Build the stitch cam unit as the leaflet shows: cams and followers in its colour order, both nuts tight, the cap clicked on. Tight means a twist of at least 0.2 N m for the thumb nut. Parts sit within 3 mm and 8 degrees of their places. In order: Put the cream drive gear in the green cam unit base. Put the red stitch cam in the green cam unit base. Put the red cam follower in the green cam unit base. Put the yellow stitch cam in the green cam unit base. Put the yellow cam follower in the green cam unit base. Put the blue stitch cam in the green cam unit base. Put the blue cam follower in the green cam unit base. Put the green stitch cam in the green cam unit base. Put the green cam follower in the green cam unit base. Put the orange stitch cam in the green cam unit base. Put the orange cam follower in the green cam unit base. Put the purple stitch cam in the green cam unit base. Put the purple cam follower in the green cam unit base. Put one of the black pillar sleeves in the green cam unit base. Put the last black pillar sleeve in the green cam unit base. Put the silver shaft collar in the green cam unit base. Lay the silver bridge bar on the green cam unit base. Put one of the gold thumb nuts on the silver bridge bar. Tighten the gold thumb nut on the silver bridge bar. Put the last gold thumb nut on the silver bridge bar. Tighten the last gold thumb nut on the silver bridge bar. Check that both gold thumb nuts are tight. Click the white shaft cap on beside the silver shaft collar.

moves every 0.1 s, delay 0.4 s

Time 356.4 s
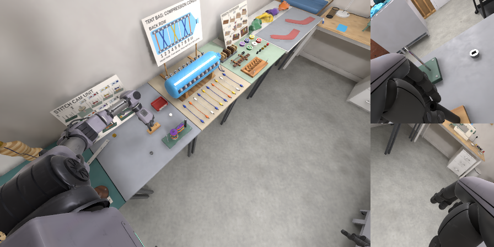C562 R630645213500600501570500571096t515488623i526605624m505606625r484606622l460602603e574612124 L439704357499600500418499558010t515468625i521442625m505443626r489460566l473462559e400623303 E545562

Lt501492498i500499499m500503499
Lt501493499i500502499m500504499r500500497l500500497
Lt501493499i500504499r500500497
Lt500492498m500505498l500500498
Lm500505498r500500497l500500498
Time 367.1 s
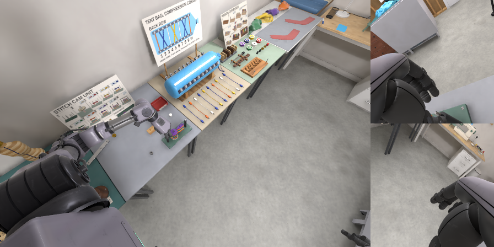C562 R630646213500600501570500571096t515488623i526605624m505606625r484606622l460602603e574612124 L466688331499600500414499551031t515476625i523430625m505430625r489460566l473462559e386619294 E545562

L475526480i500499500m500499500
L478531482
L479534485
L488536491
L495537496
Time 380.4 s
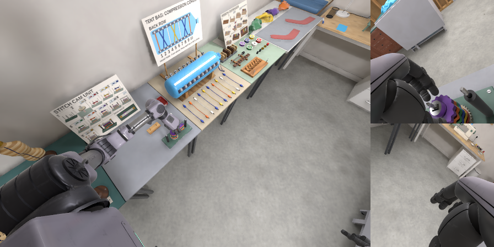C562 R630645213500600501570500571096t515488623i526605624m505606625r484606622l460602603e574612124 L482699345503600505412501548035t515478625i523428625m505428625r489460566l473462559e415639292 E545562

L488497498499482500500
L487499499500482500500
L486500499500482500500
L486501499500483499500
L486501499500483499500
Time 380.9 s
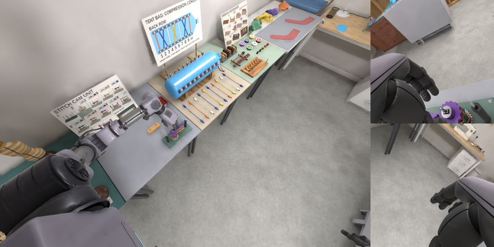C562 R630646213500600501570500571096t515488623i526605624m505606625r484606622l460602603e574612124 L479687345499600500407499536035t515478625i523428625m505428625r489460566l473462559e407633296 E545562

L485501499500482500500
L485501499500482500500
L485501499500482500500
L485500499501482500500
L485500498501482500500t500501500i500499500m500499500
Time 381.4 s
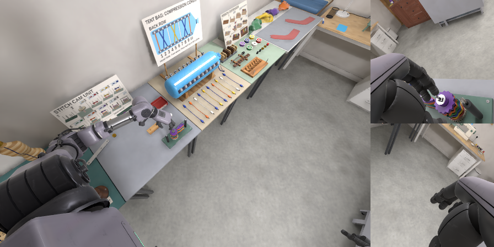C562 R630645213500600501570500571096t515488623i526605624m505606625r484606622l460602603e574612124 L472687345499600499400499505035t515478625i523428625m505428625r489460566l473462559e392625293 E545562

L485501498500482500500
L486501498500483500500
L487501499500483500500
L487500498500484500500
L488500499500484500500
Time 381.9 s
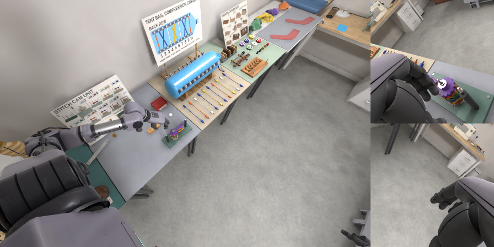C562 R630645213500600501570500571096t515488623i526605624m505606625r484606622l460602603e574612124 L464687344499600499404499473036t515478625i523428625m505428625r489460566l473462559e381615291 E545562

L487500499500484500500
L487501499500484500500
L486501498500484500500
L486501498501483500500
L485500499501482500500
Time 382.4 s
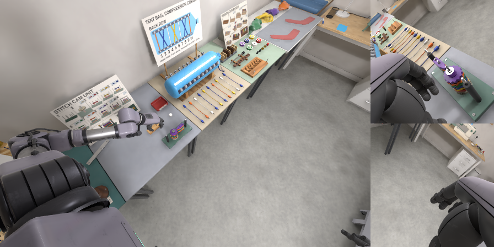C562 R630645213500600501570500571096t515488623i526605624m505606625r484606622l460602603e574612124 L456687343499600499417499444037t515479625i523427625m505427625r489460566l473462559e374609286 E545562

L485501499500482500500
L485502499500482500500
L484504498500482500500
L482505497500482500500
L479507496500482500500
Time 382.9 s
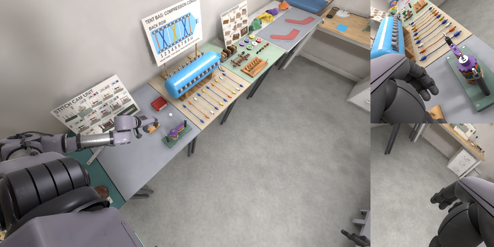C562 R630645213500600501570500571096t515488623i526605624m505606625r484606622l460602603e574612124 L449688343500600499438499422037t515479625i523427625m505427625r489460566l473462559e371606283 E545562

L479509496500482500500t500501500i500499500m500499500
L479509496500482500500
L479509496500483500500
L478509496500482500500
L478510496500482500500
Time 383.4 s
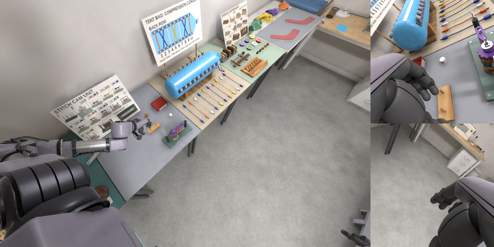C562 R630645213500600501570500571096t515488623i526605624m505606625r484606622l460602603e574612124 L441690341500600499463499407037t515479625i523427625m505427625r489460566l473462559e369606279 E545562

L478510495500482500500
L478510495500482501500
L479510496500482501500
L479510497500482500500t500501500i500499500m500499500
L478510496500483500500
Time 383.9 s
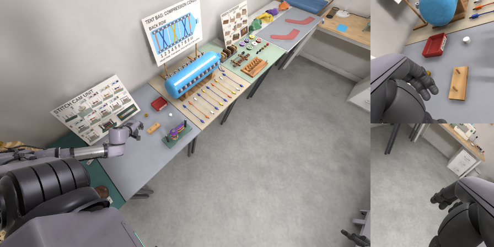C562 R630645213500600501570500571096t515488623i526605624m505606625r484606622l460602603e574612124 L430695339501600499494499400038t515480625i523426625m505426625r489460566l473462559e368609272 E545562

L478510496500483500500
L479510496500482500500
L479509496500482501500t501501500
L478510496500482501500
L477510497500482500500
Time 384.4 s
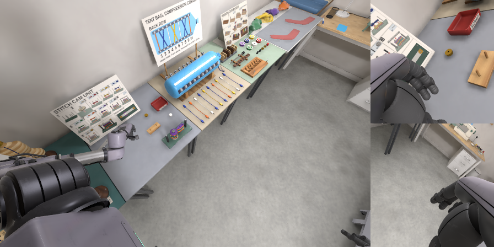C562 R630645213500600501570500571096t515488623i526605624m505606625r484606622l460602603e574612124 L417701336501600499528499404040t514480625i523425625m505426625r489460566l473462559e369613265 E545562

L478510497500482500500
L478509496500483501500m500499500
L473510494500483501500
L466511493500483500500
L459512491500483500500
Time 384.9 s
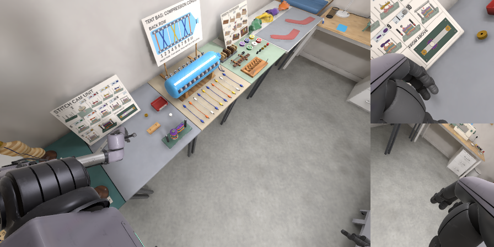C562 R630645213500600501570500571096t515488623i526605624m505606625r484606622l460602603e574612124 L407705335501600500554499416041t515481625i523425625m505426625r489460566l473462559e371615263 E545562

L456512489500484500500
L455511489500484500500
L455510489500485500500
L457509487500488501500
L456508484500491501500
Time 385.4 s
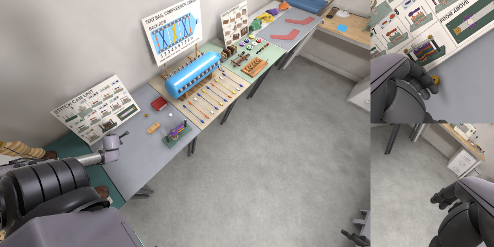C562 R630645213500600501570500571096t515488623i526605624m505606625r484606622l460602603e574612124 L391711331501600500577499436041t515481625i523425625m505425625r489460566l473462559e370613263 E545562

L457506481
L458504480
L466502483
L476502488
L487501494
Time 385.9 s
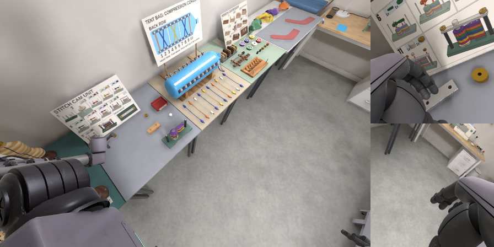C562 R630645213500600501570500571096t515488623i526605624m505606625r484606622l460602603e574612124 L368716324501600501589500454041t515481625i523425625m505425625r489460566l473462559e366607264 E545562

hold
hold
hold
L501503500
L501505500
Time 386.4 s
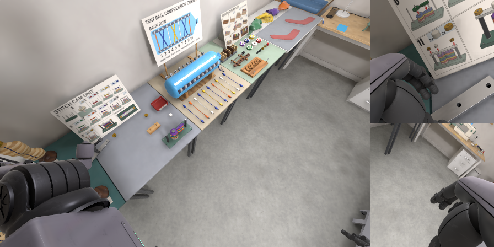C562 R630645213500600501570500571096t515488623i526605624m505606625r484606622l460602603e574612124 L355717317501600501589499454041t515481625i523425625m505425625r489460566l473462559e363602261 E545562

L501508500
L500511500
L500512500
L500512499
L501509500
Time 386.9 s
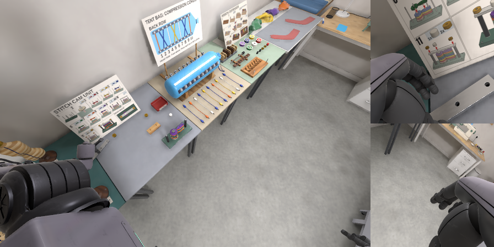C562 R630645213500600501570500571096t515488623i526605624m505606625r484606622l460602603e574612124 L356718318501600501589500454041t515481625i523425625m505425625r489460566l473462559e363603260 E545562

L501507500
L500504500
hold
hold
L500502500t499500500
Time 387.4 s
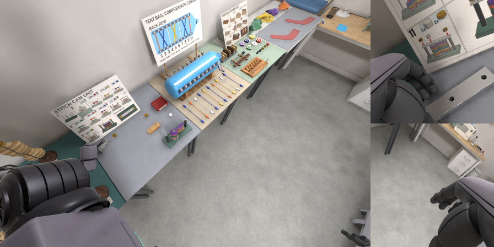C562 R630645213500600501570500571096t515488623i526605624m505606625r484606622l460602603e574612124 L356724318501600500589500454041t515481625i523425625m505425625r489460566l473462559e367611257 E545562

L500503500
L501503499500499501500
L501503499i500499500
hold
hold
Lt500496500i500504500m500503500
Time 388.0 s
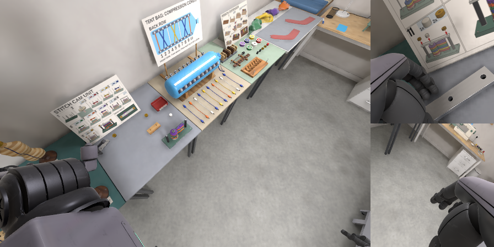C562 R630646213500600501570500571096t515488623i526605624m505606625r484606622l460602603e574612124 L356724318501600500589500454042t515482625i523426625m505425625r489460566l473462559e368611257 E545562

Lt500495500m500505500
L500502499i500505500
Lt500495500i500505500m500505500
Lt500494500i500505500m500505500
Li500505500m500505500
Lt500493500i500505500m500505500
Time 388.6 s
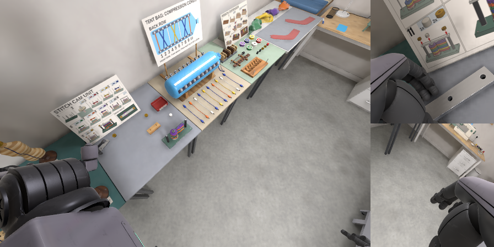C562 R630646213500600501570500571096t515488623i526605624m505606625r484606622l460602603e574612124 L356724318501600500589500454037t515481625i523429625m505429625r489460566l473462559e368611257 E545562

Lt500492499i500505500m500505500
Lt500491499i500505500m500505500
Lt500491499i500505500m500505500
Lt501492500i500505500m500505500
Lt501493499i500502499m500502499
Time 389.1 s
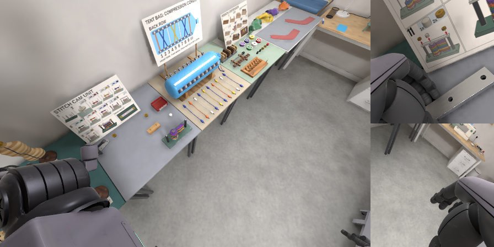C562 R630646213500600501570500571096t515488623i526605624m505606625r484606622l460602603e574612124 L356724318501600500589499454029t515480625i522436625m505436625r489460566l473462559e368611257 E545562

L500503499t501486497i500504498m500504498r500500498l500500498
Lt502480494i499507497m500506496r500500497
Lt502479494m500507496l500500497
Lt502479494i499509497m500509496r500500497
Lt502479495m500509497r500500497l500500498
L499502500l500500498
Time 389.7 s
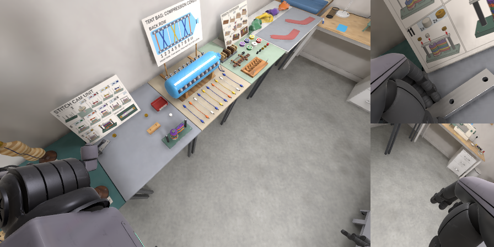C562 R630645213500600501570500571096t515488623i526605624m505606625r484606622l460602603e574612124 L356724318501600500589500454022t514477625i522440625m505440625r489460565l473462558e368611257 E545562

Lr500500497l500500498
L499501500
L499500500r500499497l500499498
L499498500
L500496501
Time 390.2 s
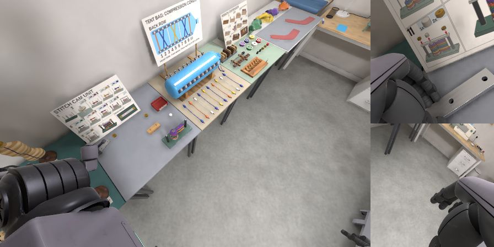C562 R630646213500600501570500571096t515488623i526605624m505606625r484606622l460602603e574612124 L356724318501600500589500454021t514476625i522440625m505440625r489460560l473462555e368611257 E545562

L500494501r500499499l500499498
L500494501
L500497500
hold
hold
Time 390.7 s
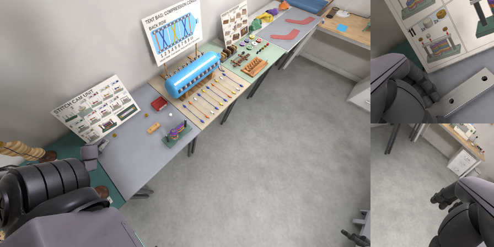C562 R630645213500600501570500571096t515488623i526605624m505606625r484606622l460602603e574612124 L356723318500600500589500455019t514475625i522440625m505440625r488459557l473461553e367610257 E545562

Lt502483495i499507498m500507497r500499499l500499500
hold
L500501500
L500502500
L500504500t502491498i500503499m500504499
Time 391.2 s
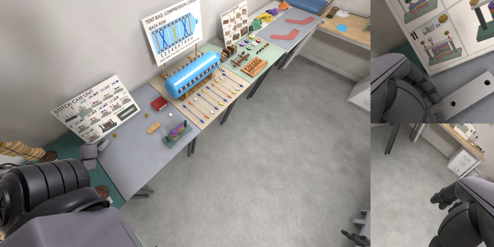C562 R630645213500600501570500571096t515488623i526605624m505606625r484606622l460602603e574612124 L356722318500600501589500455013t514471624i521443624m505442625r488458556l472461551e366609258 E545562

L500504500t501500500i500499500m500501500
L500503500t500501500m500499500
hold
Lt500501500i500499500m500499499
Lt500503500
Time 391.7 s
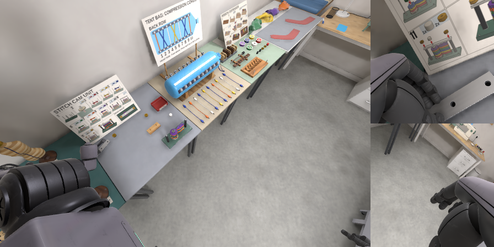C562 R630645213500600501570500571096t515488623i526605624m505606625r484606622l460602603e574612124 L356723318500600501589500455013t514471624i521443625m505442625r488457556l472460551e367610258 E545562

Lt500507500i500495500m500495500r500500501
Lt501512501i501489501m500489501r500502505l500502504
Lt501517501i501486501m500487501r500501505l501503505
Lt502517501i501490500r500501505l501502506
Lt501509500m500495500r500501505l500501505
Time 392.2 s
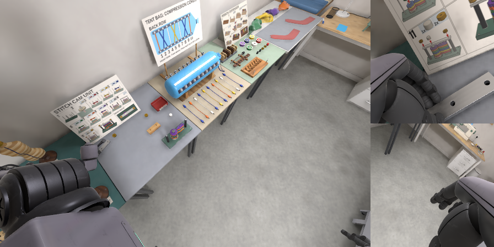C562 R630646213500600501570500571096t515488623i526605624m505606625r484606622l460602603e574612124 L356723318500600500589500454014t514470624i521441625m505441624r488457556l472460551e367610258 E545562

Lt500498500i500498500r500501504
L500500500t499493500r500501503
Lr500501502
Lt500496500
hold
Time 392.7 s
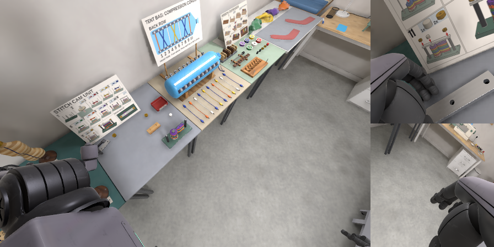C562 R630645213500600501570500571096t515488623i526605624m505606625r484606622l460602603e574612124 L356723318500600500589500455046t516488624i523427625m505427625r489459562l473463558e367611257 E545562

hold
L500496500
L500491500
L499488499
L500490499
L500494499
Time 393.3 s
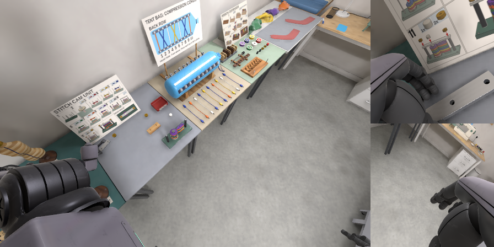C562 R630645213500600501570500571096t515488623i526605624m505606625r484606622l460602603e574612124 L356723318500600501589500455040t515481624i523426626m505426625r489460566l473463559e367611257 E545562

hold
hold
hold
hold
Lt500503501i500496501m500504498
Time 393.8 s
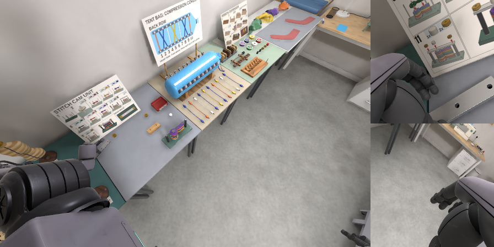C562 R630645213500600501570500571096t515488623i526605624m505606625r484606622l460602603e574612124 L356719318500600501589501455040t515480624i523426626m505426625r489460566l473463559e364605259 E545562

Lt500513502i501486502m500517487
Lt500523501i502479501m500529467
Lt500524499i502476498m500524459
Lt501519497i502483497m500511466
Lt500510497m500502486
Lm500501494
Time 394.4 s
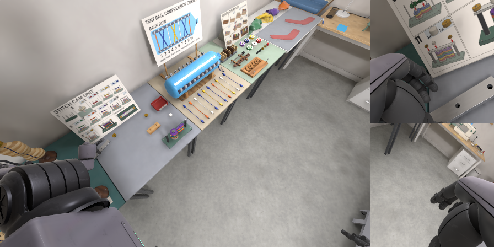C562 R630645213500600501570500571096t515488623i526605624m505606625r484606622l460602603e574612124 L356719318500600501589500455047t515489626i524416627m505438617r489460566l473463559e364605259 E545562

Lm500500496
Lt500494501i500502500
Lt500490501i499505501
Lt500488501i499508501
Lt500489498i499509500
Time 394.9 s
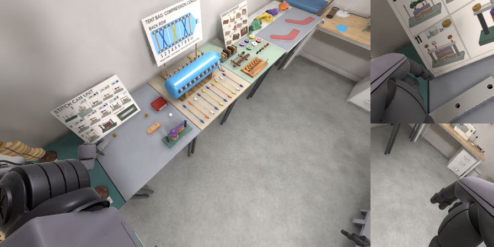C562 R630645213500600501570500571096t515488623i526605624m505606625r484606622l460602603e574612124 L356719318500600501589500455071t515512623i526395625m505457576r489460566l473463559e364605259 E545562

Lt500489493i499510500
Lt500489489i499510496
Lt500490487i499510491
Lt500490491i499510487
Lt500496495i499509488
